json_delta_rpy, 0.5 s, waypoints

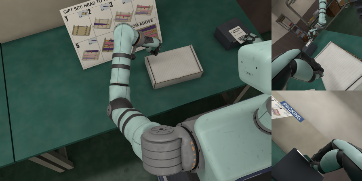R 460 -348 80, 84 15 -53, 52 9 85, 0, tips 13 34 104, 18 44 106, 3 45 105. L 494 85 151, -1 -13 -99, 6 99 -13, 0, tips 12 -36 104, 18 -41 105, 3 -40 104. Base. Camera -75 312 1065, 42 -9 -90, -32 -95 -5

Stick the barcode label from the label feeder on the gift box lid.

{"right": {"position": {"x": -7.6, "y": -1.4, "z": 4.6}, "rotation": {"roll": -0.2, "pitch": 0.4, "yaw": 0.1}, "thumb": {"thumb_x": 1.0, "thumb_y": 10.8, "thumb_z": -4.2}, "index": {"index_x": -1.6, "index_y": -10.9, "index_z": -3.9}, "middle": {"middle_x": 0.2, "middle_y": -3.3, "middle_z": -1.5}}, "left": {"position": {"x": 1.1, "y": 0.2, "z": -0.4}, "thumb": {"thumb_x": 1.9, "thumb_y": -10.6, "thumb_z": -4.1}, "index": {"index_x": -0.9, "index_y": 7.9, "index_z": -3.3}, "middle": {"middle_x": 0.4, "middle_y": 2.3, "middle_z": -1.2}}}
